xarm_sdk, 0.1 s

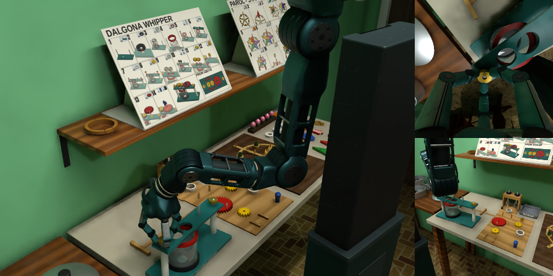R 237 310 944, 0 0 -100, -79 -61 0, 21, tips 0 -18 151, 17 10 151, -16 9 152. Base. Camera -524 797 1698, 68 -57 -45, -64 -77 0
arm.set_servo_cartesian([237.0, 309.9, 944.4, -179.9, 0.3, -52.4])
arm.set_gripper_position(119)
arm.move_thumb(0.0, -17.6, 151.1)
arm.move_index(17.5, 10.1, 151.2)
arm.move_middle(-15.7, 9.1, 152.0)
base.move(0.0, 0.0, 0.0)

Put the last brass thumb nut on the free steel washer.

arm.set_servo_cartesian([237.8, 309.3, 943.4, -179.9, 0.3, -60.9])
arm.set_gripper_position(35)
arm.move_thumb(1.0, -7.6, 146.1)
arm.move_index(3.4, -1.9, 142.2)
arm.move_middle(-1.8, 3.1, 145.1)
